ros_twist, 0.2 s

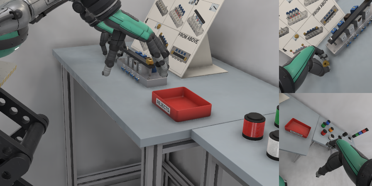R 410 -170 187, 0 0 -100, 99 17 0, 96, tips 15 -12 123, 21 106 124, 4 106 125, -13 107 122, -28 104 102. L 328 486 23, 1 0 -100, -98 -18 -1, 19, tips 15 -29 124, 23 -60 125, 6 -66 125, -10 -43 56, -22 -41 51. Camera 410 -1021 466, 1 93 -36, 100 -1 2

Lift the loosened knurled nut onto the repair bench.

right_twist: {linear: {x: 0.000, y: 0.000, z: 0.000}, angular: {x: 0.00, y: 0.00, z: 0.00}}
right_gripper: {position: 0.096}
right_thumb: {thumb_x: 0.000, thumb_y: 0.000, thumb_z: 0.000}
right_index: {index_x: 0.000, index_y: 0.000, index_z: 0.000}
right_middle: {middle_x: 0.000, middle_y: 0.000, middle_z: 0.000}
right_ring: {ring_x: 0.000, ring_y: 0.000, ring_z: 0.000}
right_little: {little_x: 0.000, little_y: 0.000, little_z: 0.000}
left_twist: {linear: {x: 0.001, y: 0.000, z: -0.010}, angular: {x: 0.00, y: 0.00, z: 0.00}}
left_gripper: {position: 0.004}
left_thumb: {thumb_x: 0.000, thumb_y: 0.000, thumb_z: 0.000}
left_index: {index_x: -0.002, index_y: -0.005, index_z: 0.002}
left_middle: {middle_x: 0.000, middle_y: 0.000, middle_z: 0.000}
left_ring: {ring_x: 0.000, ring_y: 0.000, ring_z: 0.000}
left_little: {little_x: 0.000, little_y: 0.000, little_z: 0.000}
